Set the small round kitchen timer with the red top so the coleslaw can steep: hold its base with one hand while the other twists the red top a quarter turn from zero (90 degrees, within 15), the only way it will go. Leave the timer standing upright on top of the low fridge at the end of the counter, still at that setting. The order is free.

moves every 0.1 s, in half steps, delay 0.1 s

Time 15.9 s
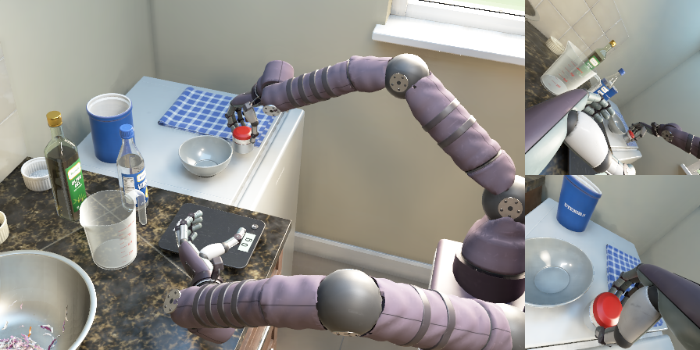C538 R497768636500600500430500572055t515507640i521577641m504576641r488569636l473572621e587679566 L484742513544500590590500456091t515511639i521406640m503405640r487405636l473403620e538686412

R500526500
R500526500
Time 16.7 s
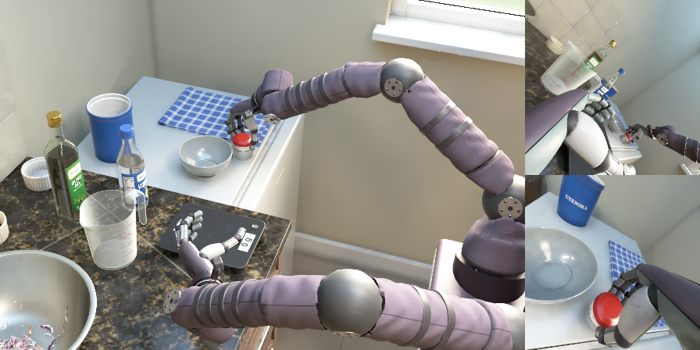C538 R496774636500600500430500572054t515507640i521577641m504576641r488569636l473572621e585682567 L485742513544500590590500456091t515511639i521406640m503405640r487405636l473403620e538686412

hold
Rt500511499i500492499m501496499
Rt501500500i500500501m500499500
R502502499t500498500i500502500m500502500r500502500l500502500
R502500499t500496500i499504500m500504500r500505500l500505500
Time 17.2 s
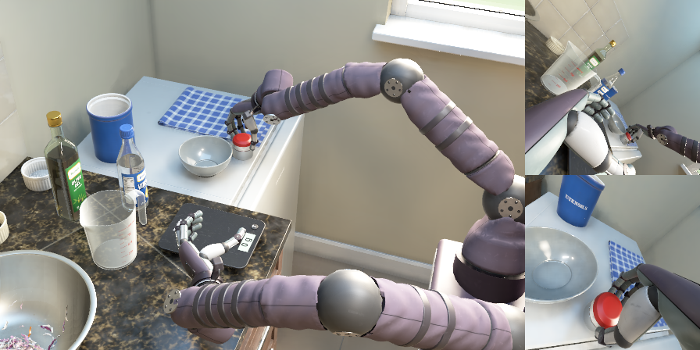C538 R496774636500600500430500572057t515506640i521579642m504577641r488569636l473572621e585682567 L484742513544500590590500456091t515511639i521406640m503405640r487405636l473403620e538686412

Rt500490499i500510499m500510500r500514500l500516500
R503494498t500483499i500516499m500516500r500522500l500521500
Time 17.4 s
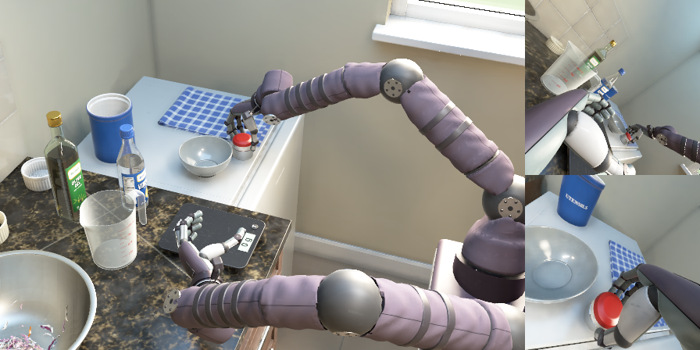C538 R496775636500600500430500572063t515503640i520581641m504580641r488573636l473576621e584682567 L484742513544500590590500456091t515511639i521406640m503405640r487405636l473403620e538686412

R503484498t500488499i500510499r500516500
R503472498t500495500m500506500r500509500l500508500
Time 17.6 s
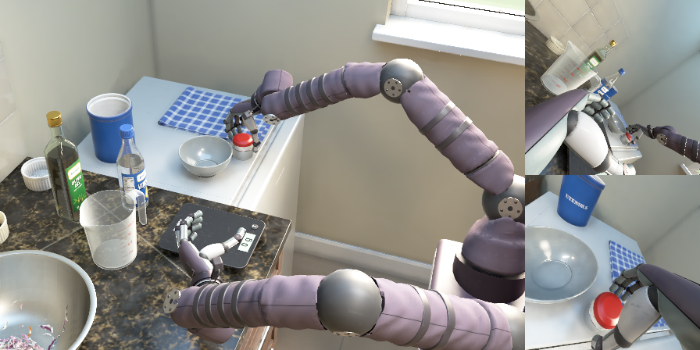C538 R496774636500600500430500572086t515491639i521593641m504591641r488589636l473592621e585682567 L484742513544500590590500456091t515511639i521406640m503405640r487405636l473403620e538686412

R503448498t500501500r500503500l500503500
R506424498
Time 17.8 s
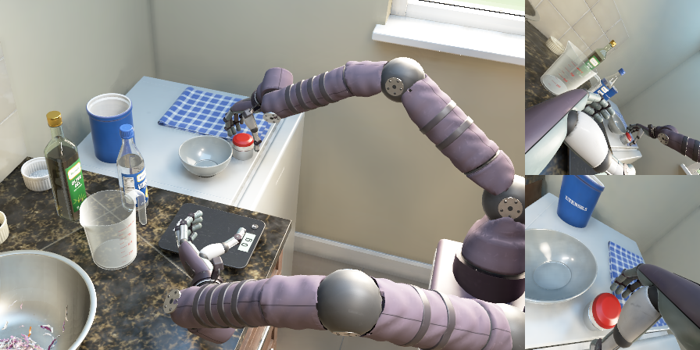C538 R497772636500600500430500572089t515489639i520594640m504594641r488593636l473596621e585682567 L484742513544500590590500456091t515511639i521406640m503405640r487405636l473403620e538686412

R518402494
R532392489
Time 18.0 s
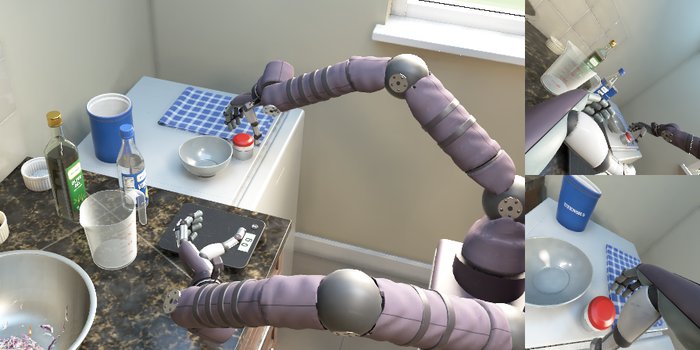C538 R497766636500600500430500572088t515491639i520593640m504594641r488594636l473597621e587679566 L484742513544500590590500456091t515511639i521406640m503405640r487405636l473403620e538686412

R543394484
R547406483
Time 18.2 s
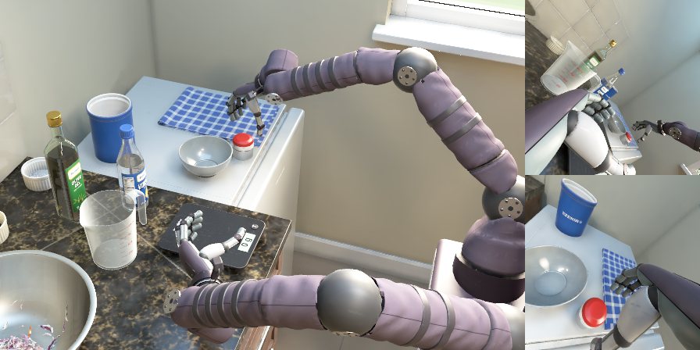C538 R499757635500600500430500572088t515491639i520594640m504594641r488594636l473597621e590675566 L484742513545500590590500455091t515511639i521406640m503405640r487405636l473403620e538686412

R541430485
R530452490
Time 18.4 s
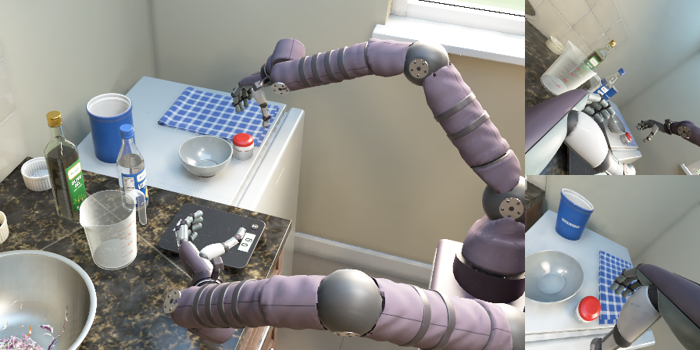C538 R503750634499600500430499572088t515491639i520594640m504594641r488594636l473597621e595670564 L485742513545500590590500455091t515511639i521406640m503405640r487405636l473403620e538686412

R518474494
hold
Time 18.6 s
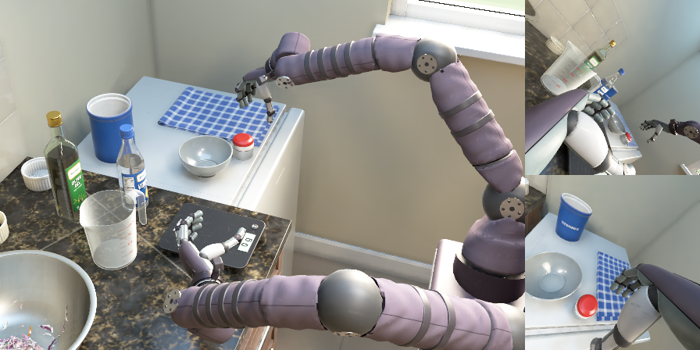C538 R505746633500600500430499572088t515491639i520594640m504594641r488594636l473597621e599667563 L484742513544500590590500456091t515511639i521406640m503405640r487405636l473403620e538686412

hold
hold
